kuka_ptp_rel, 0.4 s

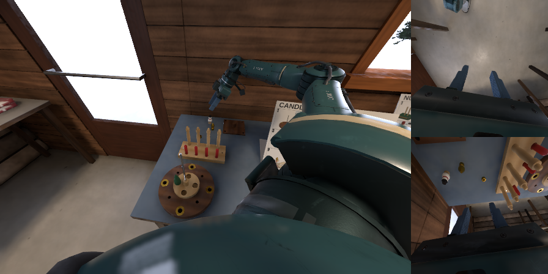R joints 96 75 -102 70 -61 69 120, 513 -492 193, 32 38 -87, -75 66 1, 44. L joints 25 106 -17 110 107 -93 26, 328 469 284, 0 -1 -100, -20 98 0, 50. Torso joints 395. Base. Head -43 43. Camera 90 -56 548, 53 -49 -69, -68 -73 0

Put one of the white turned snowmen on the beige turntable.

R: PTP_REL {A1 -3.76, A2 -0.72, A3 -2.11, A4 -4.36, A5 -5.42, A6 -12.92, A7 20.30}
